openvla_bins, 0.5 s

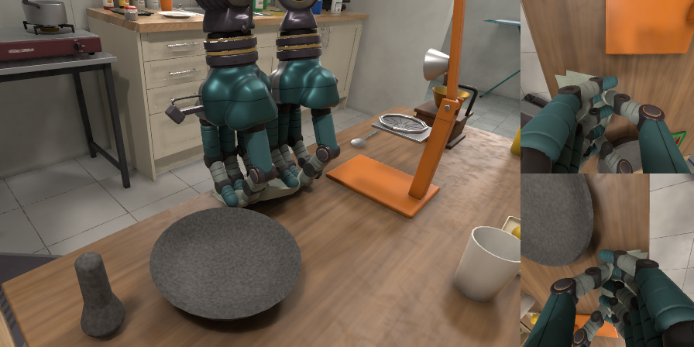R -26 31 635, 8 90 44, -55 -32 77, 0, tips 0 -9 229, 37 -6 228, 0 17 238, -37 -3 231. L 91 0 704, 8 93 37, 71 21 -68, 0, tips 0 10 229, 37 10 228, 0 -16 237, -37 2 229. Camera 399, 7 -85 -52

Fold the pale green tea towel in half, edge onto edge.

127 119 124 133 122 128 0 128 128 128 128 128 128 128 128 128 128 128 128 127 119 125 131 128 131 0 128 128 128 128 128 128 128 128 128 128 128 128
